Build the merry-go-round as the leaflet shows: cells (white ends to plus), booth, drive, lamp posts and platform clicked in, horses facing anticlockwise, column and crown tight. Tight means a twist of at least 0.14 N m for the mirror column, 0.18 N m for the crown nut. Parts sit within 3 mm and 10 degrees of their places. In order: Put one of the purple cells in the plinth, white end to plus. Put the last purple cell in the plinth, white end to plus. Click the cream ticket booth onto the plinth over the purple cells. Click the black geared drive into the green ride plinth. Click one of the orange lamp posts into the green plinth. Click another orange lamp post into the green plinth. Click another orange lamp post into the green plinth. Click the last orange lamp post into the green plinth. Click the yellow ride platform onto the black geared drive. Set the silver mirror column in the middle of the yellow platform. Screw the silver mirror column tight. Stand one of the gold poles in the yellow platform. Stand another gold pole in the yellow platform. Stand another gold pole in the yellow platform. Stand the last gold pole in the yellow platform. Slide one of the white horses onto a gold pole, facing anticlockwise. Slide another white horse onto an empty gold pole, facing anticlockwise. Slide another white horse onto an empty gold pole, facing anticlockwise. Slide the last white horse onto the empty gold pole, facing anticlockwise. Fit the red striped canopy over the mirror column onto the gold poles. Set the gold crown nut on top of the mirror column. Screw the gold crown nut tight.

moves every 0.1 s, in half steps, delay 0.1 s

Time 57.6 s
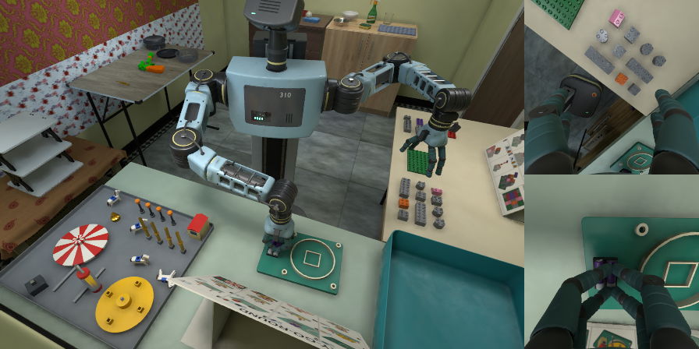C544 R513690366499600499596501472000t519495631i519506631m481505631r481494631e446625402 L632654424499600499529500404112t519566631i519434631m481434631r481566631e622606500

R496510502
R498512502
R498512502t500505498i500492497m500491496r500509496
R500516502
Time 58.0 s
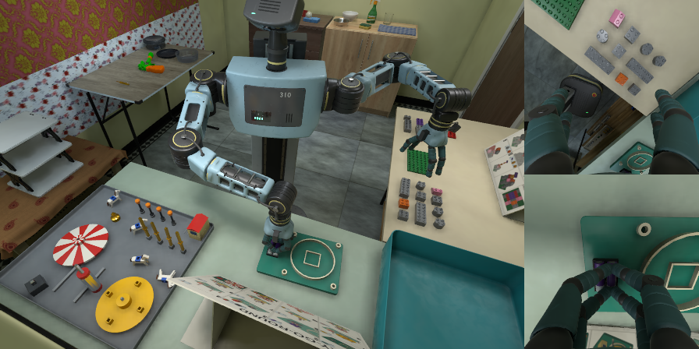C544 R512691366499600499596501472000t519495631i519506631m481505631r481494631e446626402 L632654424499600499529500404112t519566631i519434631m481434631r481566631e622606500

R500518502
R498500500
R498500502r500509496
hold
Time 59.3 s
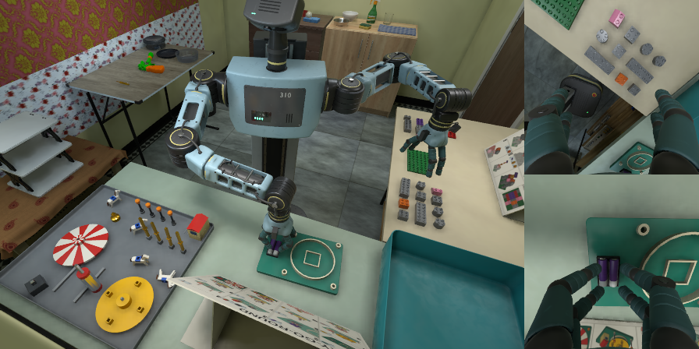C544 R510686367499600499596501472042t519470632i519529632m481528632r481472632e442623402 L633654424498600499529500404112t519566631i519434631m481434631r481566631e622606500

R396454531r500491499
R380462537502504500500e386476534
R374466539502504500500t500499500
R373474541
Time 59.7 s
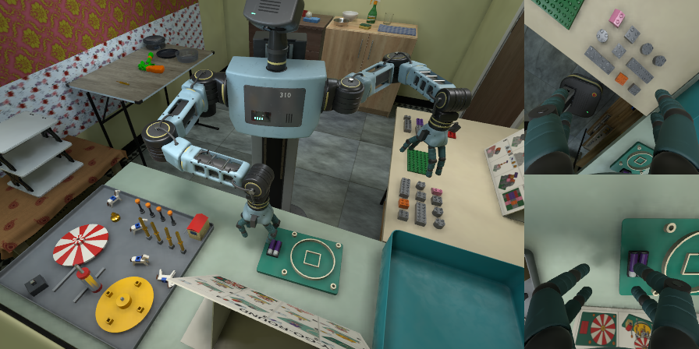C544 R495680371500600498595500470058t519463631i519537631m481537631r481463631e429621405 L632654424498600499529500404112t519566631i519434631m481434631r481566631e622606500

R371478543502504502500
R371484543502504502500
R371488541502506502500
R369492541
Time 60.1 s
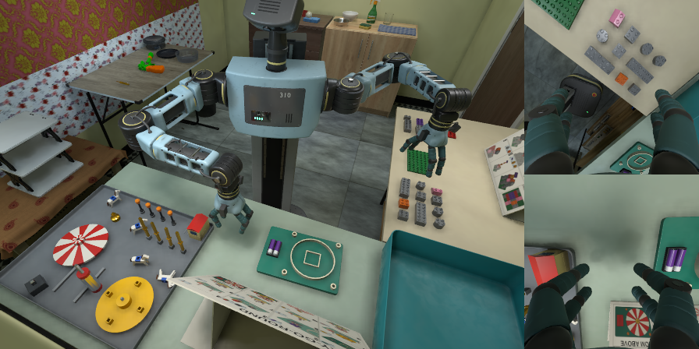C544 R475676377500600499595500468058t519463631i519537631m481537631r481463631e411618414 L632654424498600499529500404112t519566631i519434631m481434631r481566631e622606500

R368494539500504500500e415486596
R378496535
R398500529
R429508521502502502500
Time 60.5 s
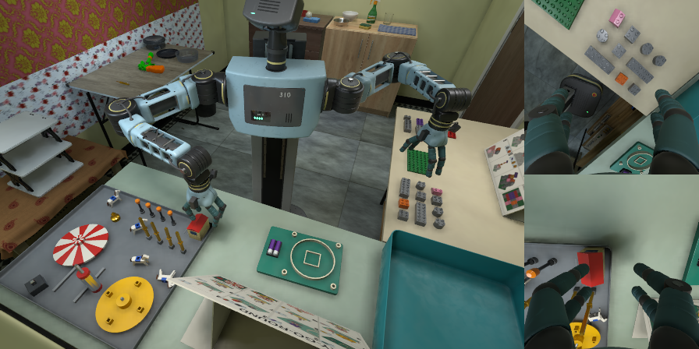C544 R454675382500600498594499466058t519463631i519537631m481537631r481463631e396617429 L632654424498600499529500404112t519566631i519434631m481434631r481566631e622606500

R457518513
R480520507
R492520503
hold
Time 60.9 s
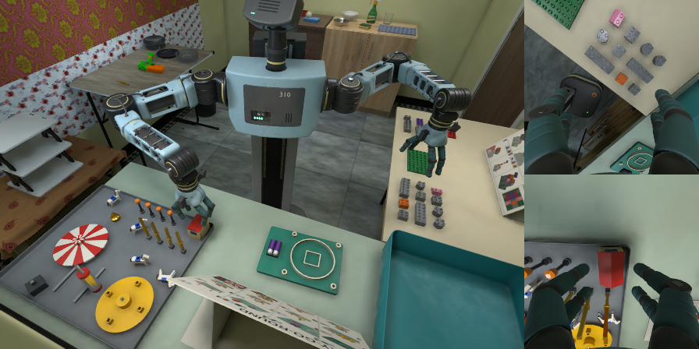C544 R447678384500600499594500466058t519463631i519537631m481537631r481463631e392617436 L632654424499600499529500404112t519566631i519434631m481434631r481566631e622606500

hold
R500502502
R500502502
hold
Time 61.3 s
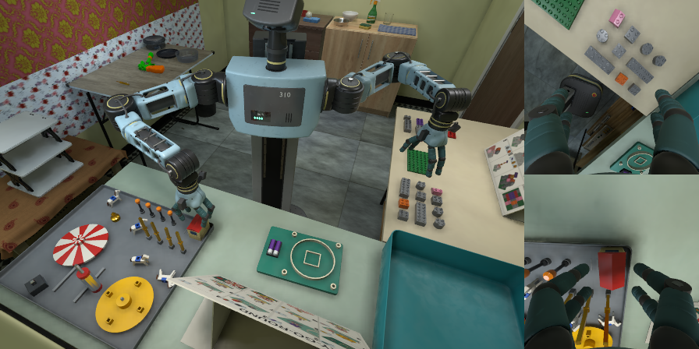C544 R447679384499600499594500466058t519463631i519537631m481537631r481463631e392617436 L632654424499600499529500404112t519566631i519434631m481434631r481566631e622606500

hold
hold
R500516502
R500534502
R500552502
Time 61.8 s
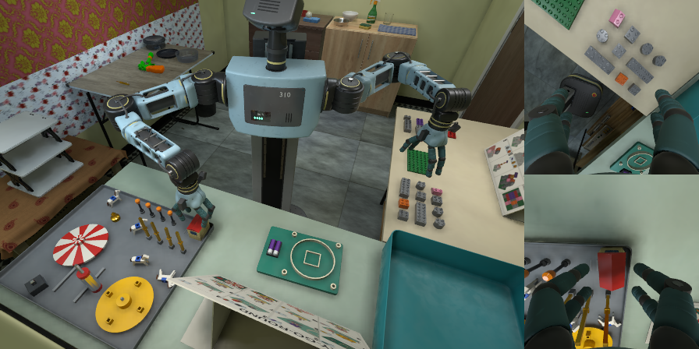C544 R447680384499600499594501466058t519463631i519537631m481537631r481463631e392618436 L632654424499600499529500404112t519566631i519434631m481434631r481566631e622606500

R498558500
R498550502
R498536502
R498520502498500498500
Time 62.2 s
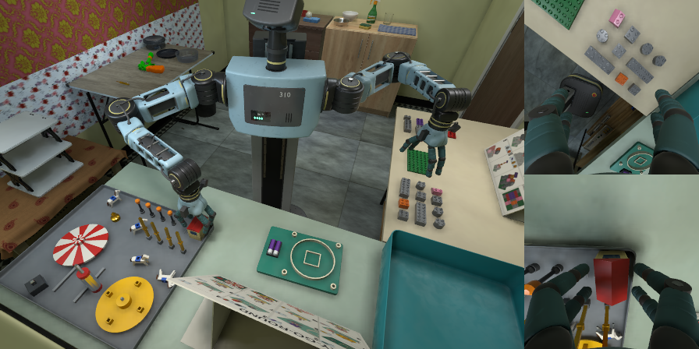C544 R447688384499600500594501466058t519463631i519537631m481537631r481463631e393621435 L632654424499600499529500404112t519566631i519434631m481434631r481566631e622606500

hold
hold
hold
hold
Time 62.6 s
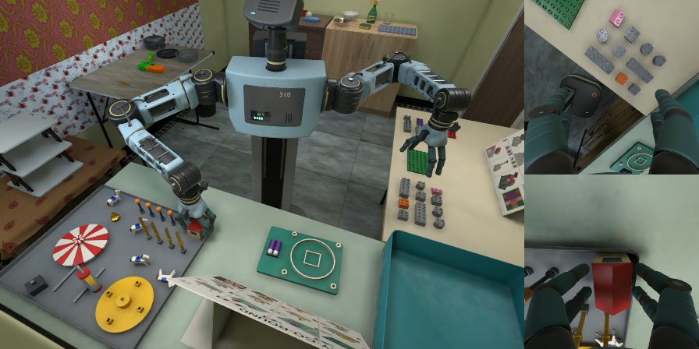C544 R447691384500600499594500466058t519463631i519537631m481537631r481463631e393622435 L632654424499600499529500404112t519566631i519434631m481434631r481566631e622606500

Rt500505500i500495500m500495500r500505500
hold
Rt500505500m500495500r500505500
Rt500505500i500495500m500495500r500505500
Rt500505500i500495500m500495500r500505500
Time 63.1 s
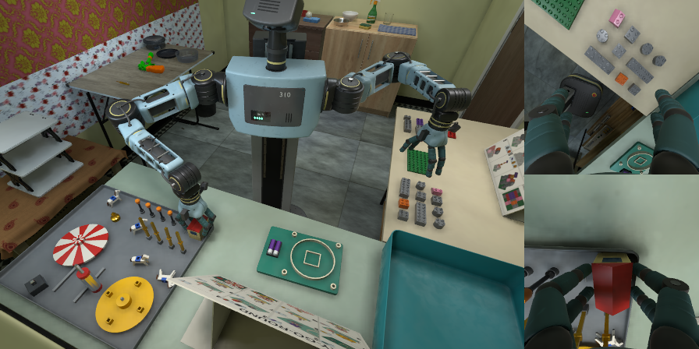C544 R447691384500600499594500466050t519467631i519533631m481533631r481467631e393622436 L632654424499600499529500404112t519566631i519434631m481434631r481566631e622606500

Rt500505500i500495500m500495500r500505500
Rt500505500i500494500m500495500r500505500
Rt500499500i500499500m500499500r500501500
Rt500506499i500489498m500490498r500510498
Rt500513496i500479493m500480494r500520494
Rt500519494i500472490m500472490r500527491
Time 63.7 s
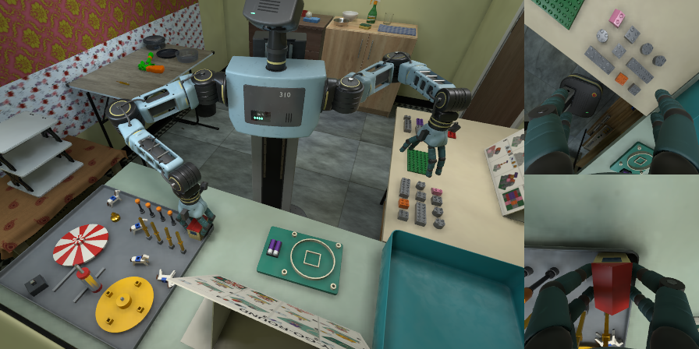C544 R447691384500600499594500466041t519472631i519529632m481528631r481472631e393622436 L632654424499600499529500404112t519566631i519434631m481434631r481566631e622606500

hold
Rt500517495m500474491
hold
R500498502
R500492502
R502486502
R500476502
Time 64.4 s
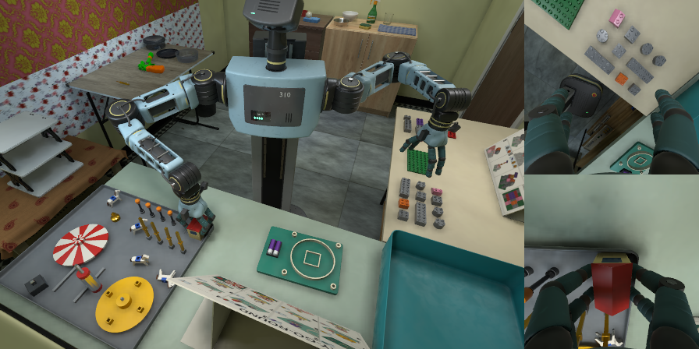C544 R447690384500600499594500466039t519473630i519528631m481528631r481473631e393621435 L632654424499600499529500404112t519566631i519434631m481434631r481566631e622606500

R500470502
R498468502
R498474502
hold
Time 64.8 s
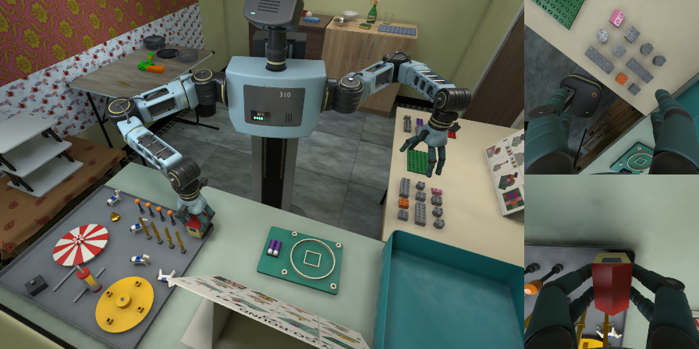C544 R447686384500600499594500466039t519473630i519528631m481528631r481473631e392620436 L632654424499600499529500404112t519566631i519434631m481434631r481566631e622606500

R498492500
hold
hold
R500498502
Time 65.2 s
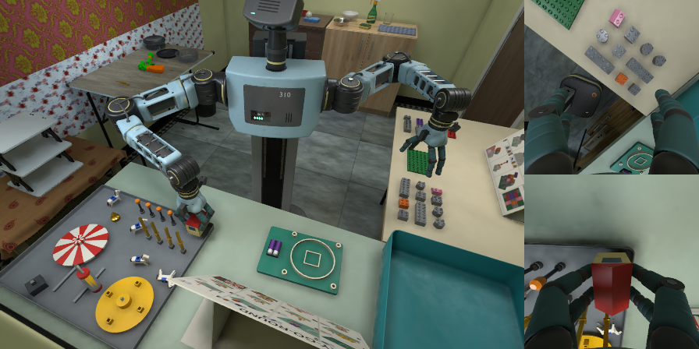C544 R447685383500600499594500466039t519473630i519528631m481528631r481473631e392620436 L632654424499600499529500404112t519566631i519434631m481434631r481566631e622606500

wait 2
R508490499
R522484496e509490481
R553478490
R583476484500498500500
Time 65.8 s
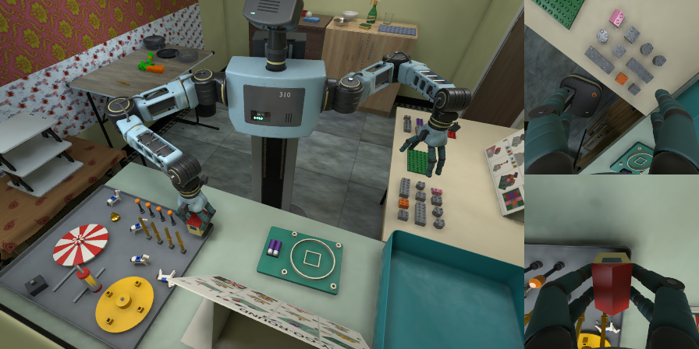C544 R450683383500600499594500466039t519473630i519528631m481528631r481473631e393619433 L632654424499600499529500404112t519566631i519434631m481434631r481566631e622606500

R608476474
R620478467500498500500
R628482463500496500500
R630484461
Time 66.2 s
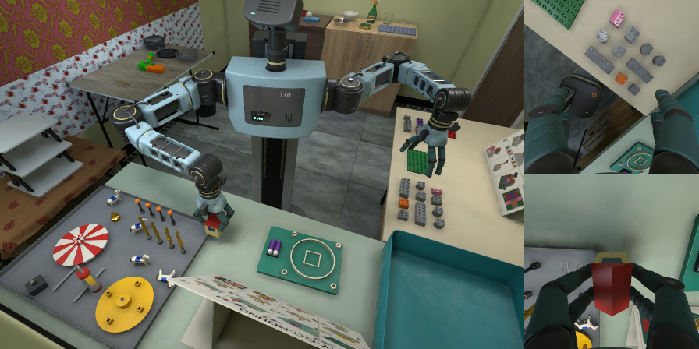C544 R466680379499600499594500467039t519473630i519528631m481528631r481473631e401619423 L632654423499600499529500404112t519566631i519434631m481434631r481566631e622606500

R632490461498496498500e603500420
R634494462e611500428
R634498464498496498500e616502438
R632502467e619502447
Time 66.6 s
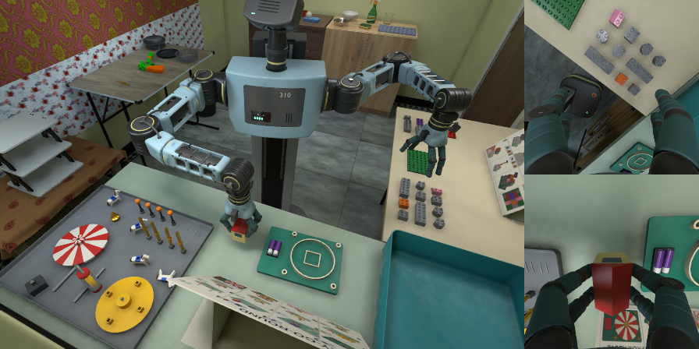C544 R487678373499600499595500468039t519473630i519528631m481528631r481473631e418620410 L632654423499600499529500404112t519566631i519434631m481434631r481566631e622606500

R622508467
R604514469498498498500
R573518477
R541522485
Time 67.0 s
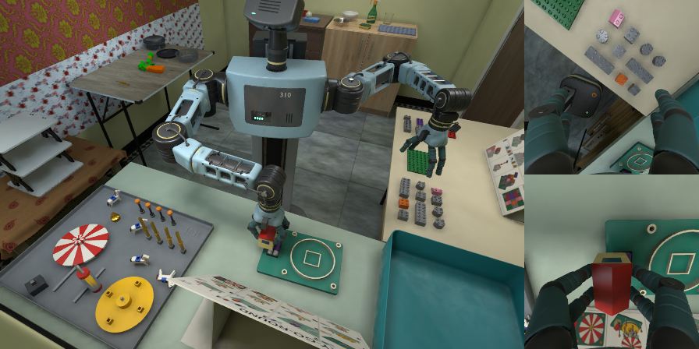C544 R507680367499600500595501470039t519473630i519528631m481528631r481473631e437620403 L633654423499600499529500404112t519566631i519434631m481434631r481566631e622606500

R518526493
R504526498
R500520500
R498512502
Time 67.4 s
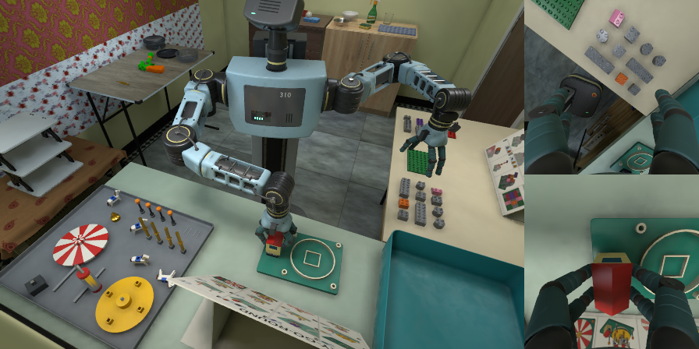C544 R511684366500600499595500470039t519473630i519528631m481528631r481473631e443622402 L632654424499600499529500404112t519566631i519434631m481434631r481566631e622606500

R496504502
hold
hold
hold
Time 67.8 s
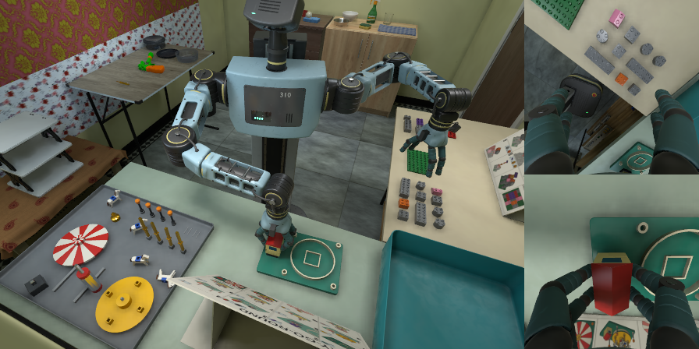C544 R510685366500600499595500470039t519473630i519528631m481528631r481473631e443623402 L632654424499600499529500404112t519566631i519434631m481434631r481566631e622606500

hold
R496502502
R494504502
R494506500498500500500
hold
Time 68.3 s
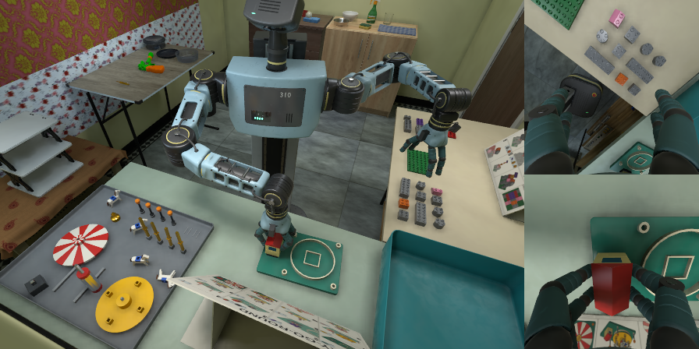C544 R510685366500600499595500470039t519473630i519528631m481528631r481473631e443623402 L632654424499600499529500404112t519566631i519434631m481434631r481566631e622606500

hold
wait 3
R498500502500498498500
R498502504
R498506504
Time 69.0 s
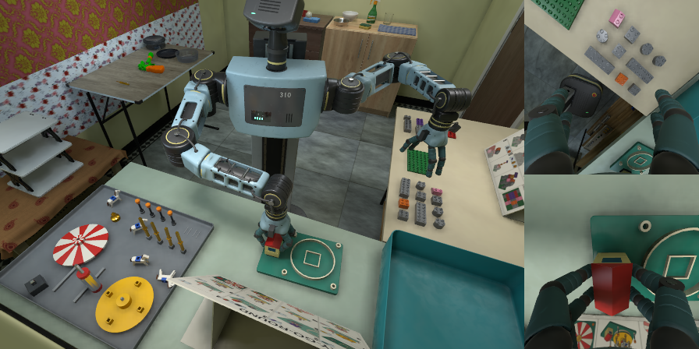C544 R510686366500600498595499470039t519473630i519528631m481528631r481473631e442624402 L632654424499600499529500404112t519566631i519434631m481434631r481566631e622606500

R498508504
R498510502
R498512502
R500512502
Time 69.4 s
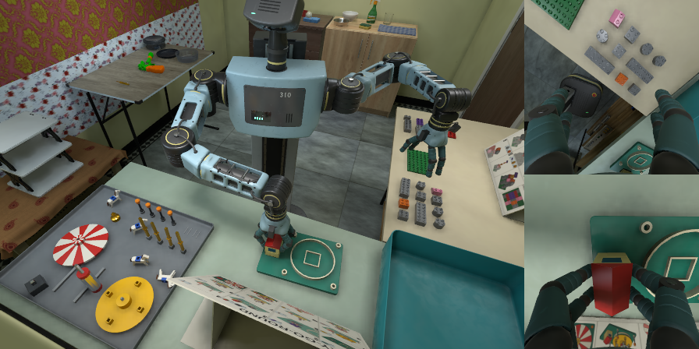C544 R510687366501600498596499471039t519473630i519528631m481528631r481473631e442624402 L632654424499600499529500404112t519566631i519434631m481434631r481566631e622606500

R500512502
R500510500
R498512502
R498516502
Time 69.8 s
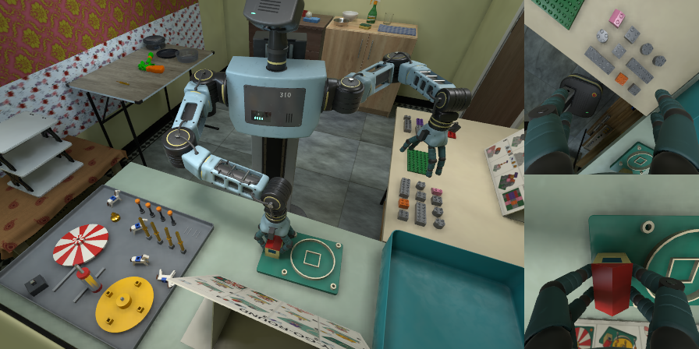C544 R510689366501600498596499471039t519473630i519528631m481528631r481473631e443625402 L632654424499600499529500404112t519566631i519434631m481434631r481566631e622606500

R498518502
R498500500
hold
hold
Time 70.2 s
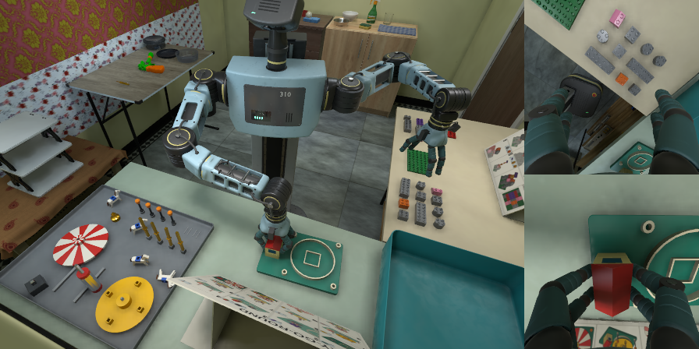C544 R510689366501600498596499471039t519473630i519528631m481528631r481473631e443625402 L632654424499600499529500404112t519566631i519434631m481434631r481566631e622606500

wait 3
Rt500515496i500474492m500475492r500524492
Rt500508498i500487497m500488497r500512497
R498500502t500499500i500501500m500501500r500499500
Rt500498500i500502500m500502500r500498500
Rt500496500i500504500m500504500r500496500
Rt500493500i500507500m500507500r500493500
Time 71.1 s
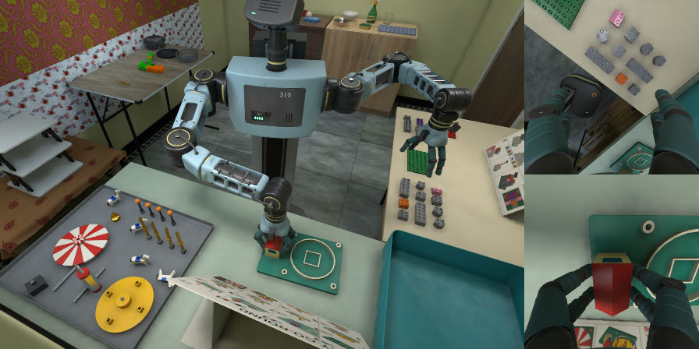C544 R510689366501600498596499471043t519471630i519530631m481530631r481471631e442625403 L632654424499600499529500404112t519566631i519434631m481434631r481566631e622606500

Rt500492501i500507500m500507500r500492500
Rt500495501i500504500m500504500r500495500
hold
R500482502
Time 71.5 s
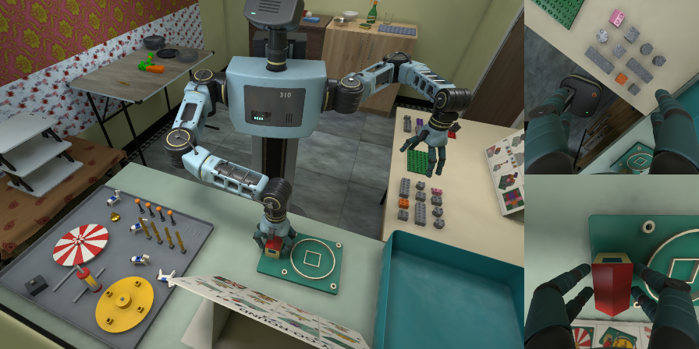C544 R510689366501600498596499471056t519464631i519536631m481536631r481464631e442625403 L632654424499600499529500404112t519566631i519434631m481434631r481566631e622606500

R500456502
R496440502
R486438507
R459446513
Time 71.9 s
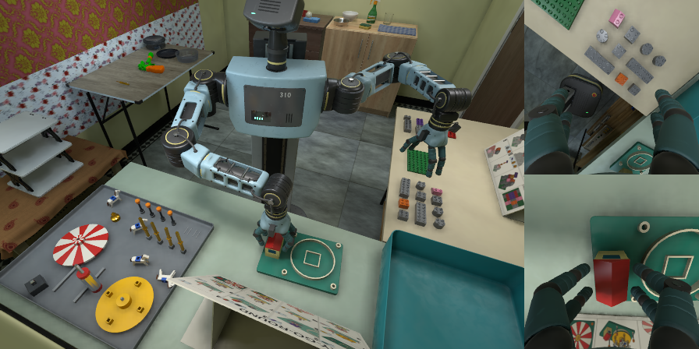C544 R510682366501600498596499471056t519464631i519536631m481536631r481464631e441622402 L632654423499600499529500404112t519566631i519434631m481434631r481566631e622606500

R425454523500502502500
R392460528e402478527
R370468531e387478540
R358474536500502502500
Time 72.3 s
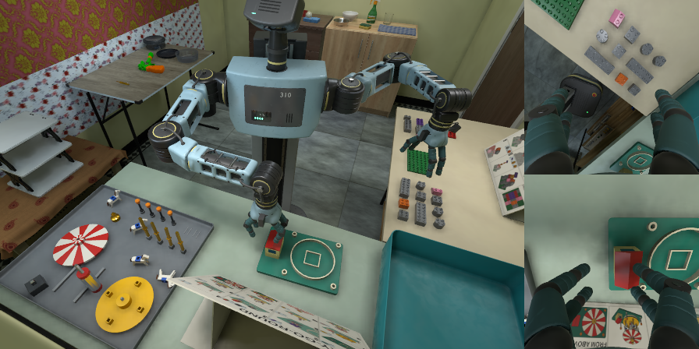C544 R501676368500600497595499470056t519464631i519536631m481536631r481464631e432620404 L632654423498600499529500404112t519566631i519434631m481434631r481566631e622606500

R357478542500502504500
R355480544
R353484543500502504500
R351488543500502504500
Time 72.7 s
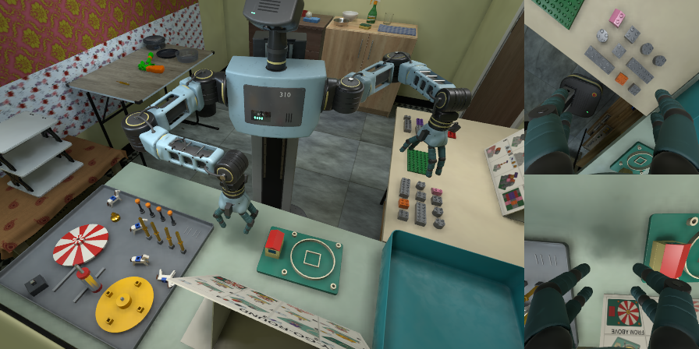C544 R478672374500600496595499469056t519464631i519536631m481536631r481464631e412617413 L632654424498600499529500404112t519566631i519434631m481434631r481566631e622606500

R349490543498504504500
R351490545e416484612
R351490545498504506500
R355492544
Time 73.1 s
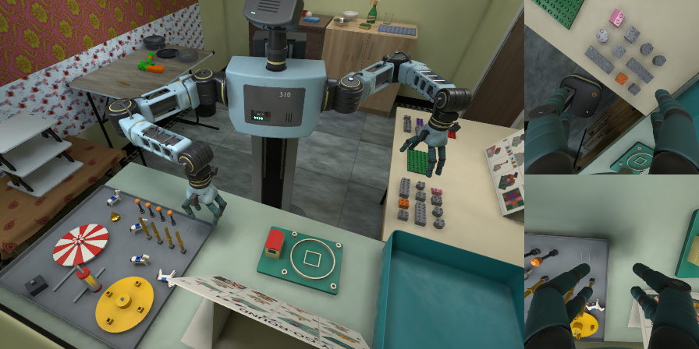C544 R454670379498600495595500468056t519464631i519536631m481536631r481464631e396616430 L632654424498600499529500404112t519566631i519434631m481434631r481566631e622606500

R355496544500502506500
R355500542500504506500
R355500540498504506500
R355500540
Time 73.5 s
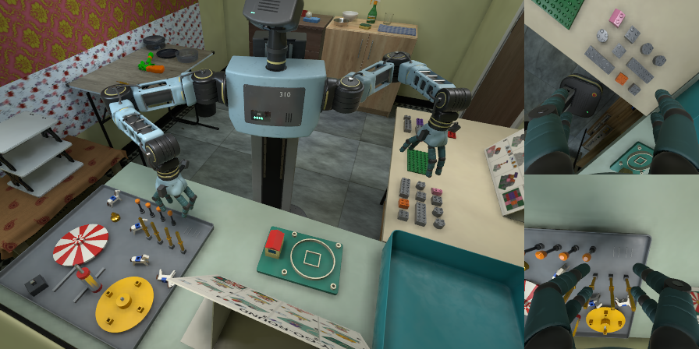C544 R431669386496600494594502467056t519464631i519536631m481536631r481464631e386614449 L632654424499600499529500404112t519566631i519434631m481434631r481566631e622605500

R355500542498504504500
R355498544498504504500
R357496544498504506500
R359498542496504506500
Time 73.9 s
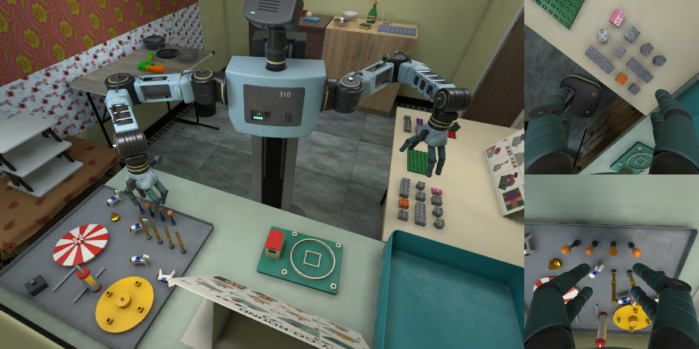C544 R408669391494600493593503465056t519464631i519536631m481536631r481464631e383612466 L632654424499600499529500404112t519566631i519434631m481434631r481566631e622605500

R359502542
R357508542498502504500e504496558
R353510545498502504500e505500548
R351512543498504506500e505502536
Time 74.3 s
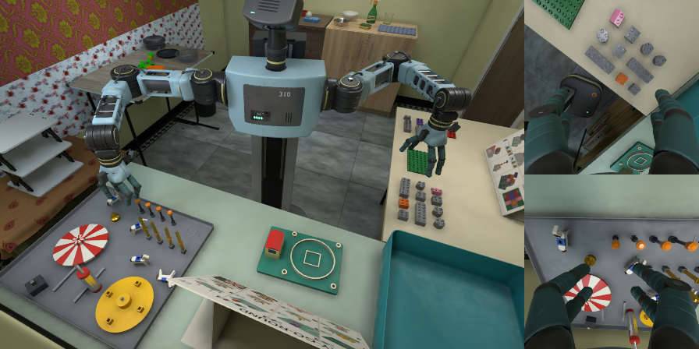C544 R385669397492599492593504463056t519464631i519536631m481536631r481464631e383611478 L632654424499600499529500404112t519566631i519434631m481434631r481566631e622605500

R353512543498504506500e504502524
R355516542496504506500
R355518544
R355522544
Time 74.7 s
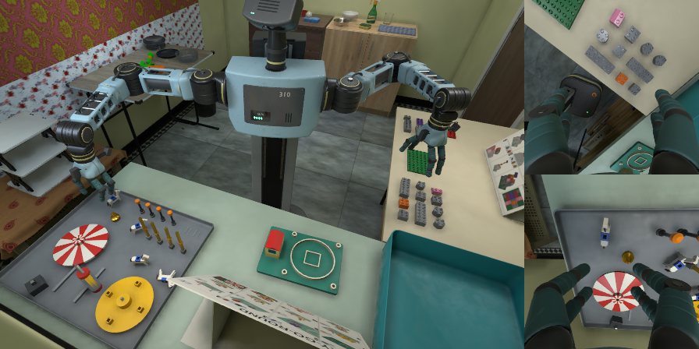C544 R361671404491599491592505462056t519464631i519536631m481536631r481464631e384611482 L632654424499600499529500404112t519566631i519434631m481434631r481566631e622606500

R355524540498502504500
R360530538498502506500
R368534535
R392536532
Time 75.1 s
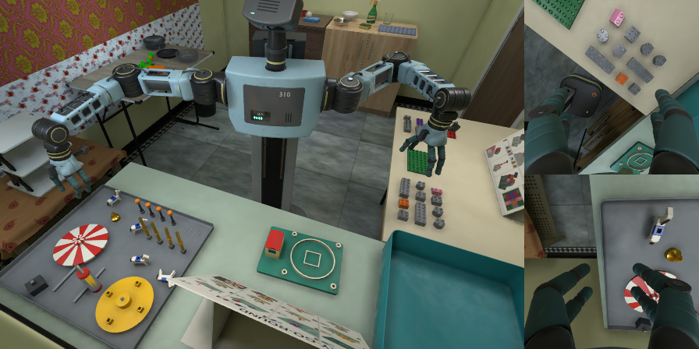C544 R337675410490599489592505461056t519464631i519536631m481536631r481464631e384611479 L632654424499600499529500404112t519566631i519434631m481434631r481566631e622606500

R425534523
R459526513
R482514505
hold
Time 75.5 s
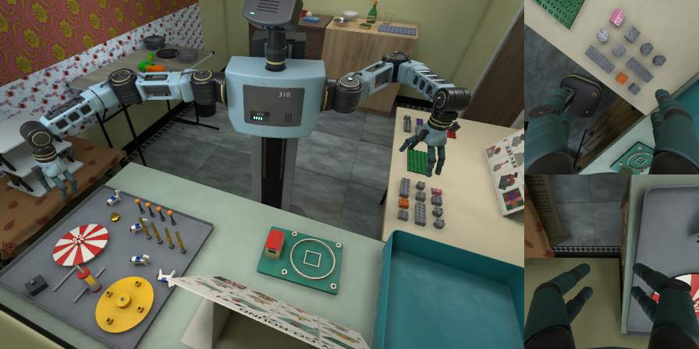C544 R323681414489599489592506460056t519464631i519536631m481536631r481464631e383613472 L632654424499600499529500404112t519566631i519434631m481434631r481566631e622606500

hold
hold
hold
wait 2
R504498500
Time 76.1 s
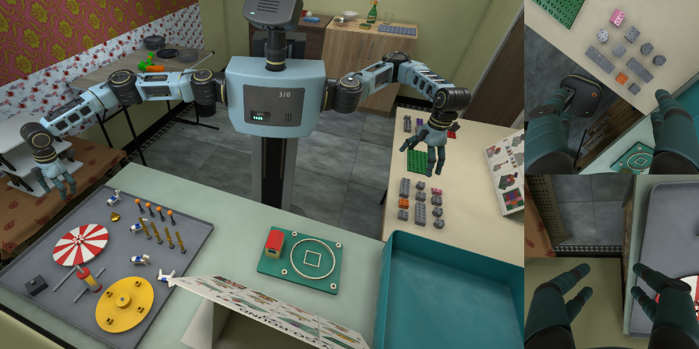C544 R322681414488599489591507460056t519464631i519536631m481536631r481464631e383613471 L632654424499600499529500404112t519566631i519434631m481434631r481566631e622606500

hold
hold
hold
hold
B500498504
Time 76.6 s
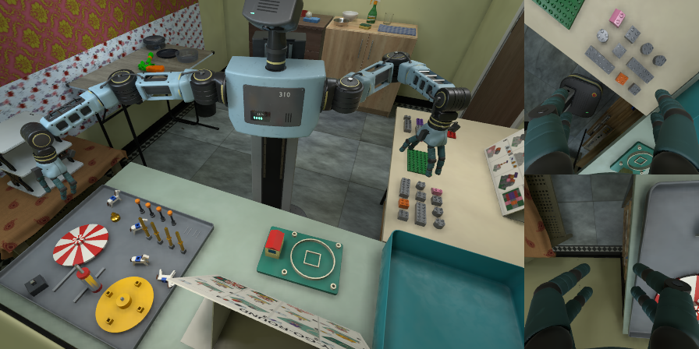C544 R322681414487599489591507460056t519464631i519536631m481536631r481464631e383613471 L632654424499600499529500404112t519566631i519434631m481434631r481566631e622606500

B498492515
B497484531
B495476547
B495469559
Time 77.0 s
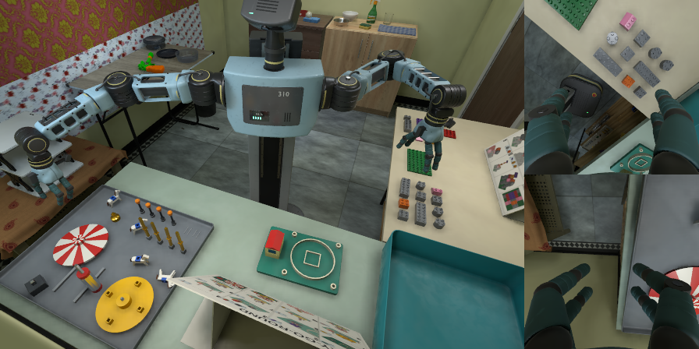C544 R323681404488599488594508466056t519464631i519536631m481536631r481464631e381613467 L632654432498600499534500406112t519566631i519434631m481434631r481566631e618606505

B494464568
B494461573
B493461575
B494462573
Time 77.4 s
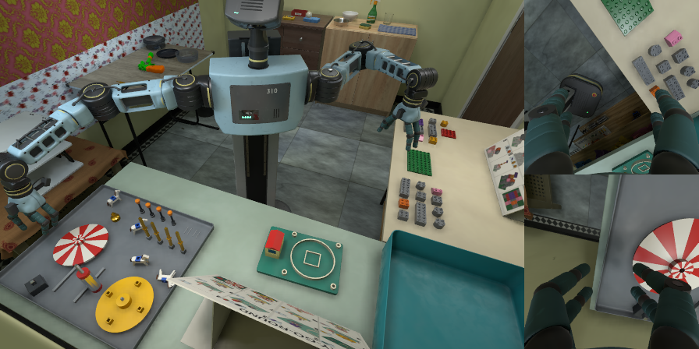C544 R327681368491599486599507487056t519464631i519536631m481536631r481464631e370613440 L622654464499600499554500416112t519566631i519434631m481434631r481566631e591606534

B494465568
B495469558
B496476546
B497484531
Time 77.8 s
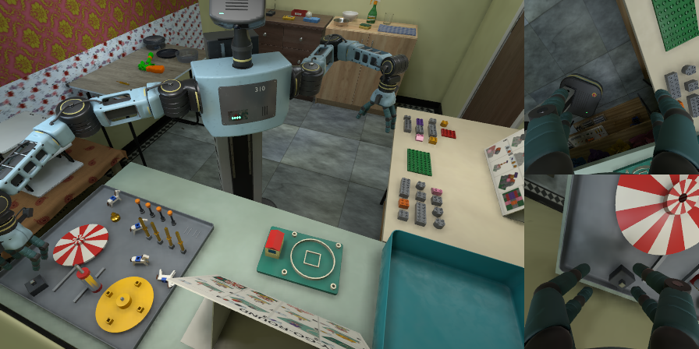C544 R335682343493599485600507503056t519464631i519536631m481536631r481464631e366613423 L611654484499600499567499426112t519566631i519434631m481434631r481566631e572606547

B498493515
hold
hold
hold
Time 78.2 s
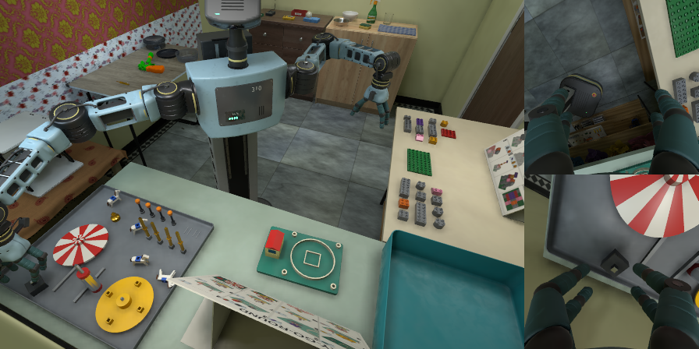C544 R339681337494599485599507507056t519464631i519536631m481536631r481464631e366613416 L609654489499600499570500428112t519566631i519434631m481434631r481566631e564606552

hold
R498502500
hold
hold
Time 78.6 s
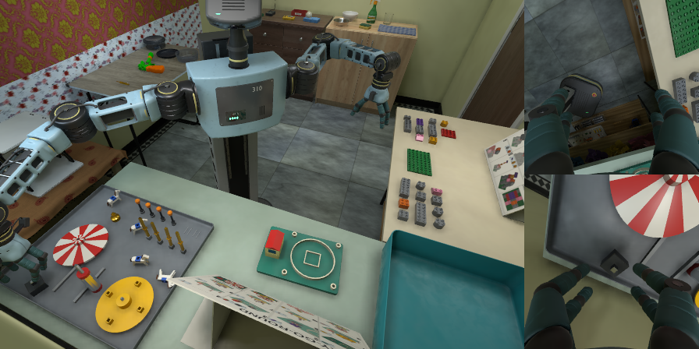C544 R338682337494599485599507507056t519464631i519536631m481536631r481464631e366613416 L609654489499600499570500428112t519566631i519434631m481434631r481566631e565606552

hold
R500496498
R498494494
hold
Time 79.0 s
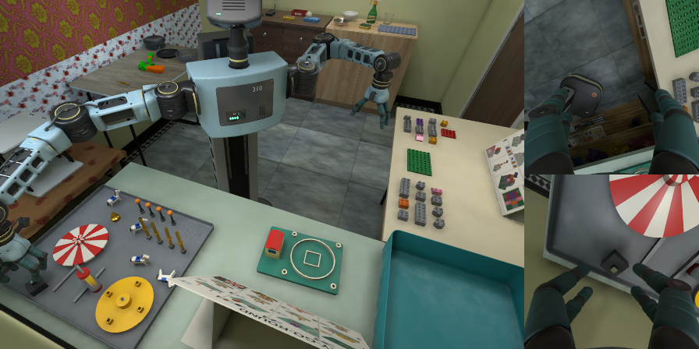C544 R338681337494599485599507507056t519464631i519536631m481536631r481464631e366613416 L609654489499600499570500428112t519566631i519434631m481434631r481566631e565606552

R500496496
hold
hold
hold
R502510500t500506500i500494500m500494500r500506500
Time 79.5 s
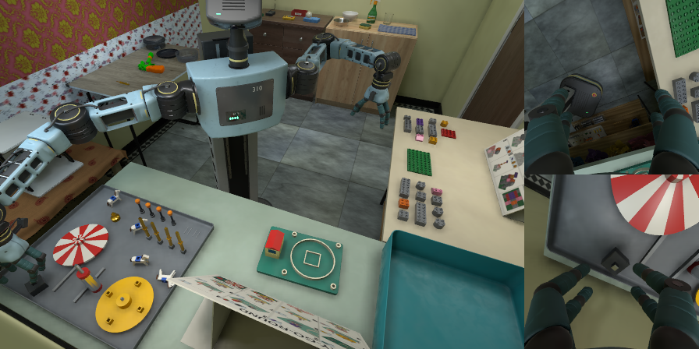C544 R338681336494599485599507507056t519464631i519536631m481536631r481464631e367613415 L609654489499600499570500428112t519566631i519434631m481434631r481566631e565606552

R504522500t500502500i500497500m500497500r500502500
R506532500t500507499i500488499m500488499r500512499
R506538500t500505500i500495500m500495500r500505500
R504540502498500500500t500505500i500495500m500495500r500505500
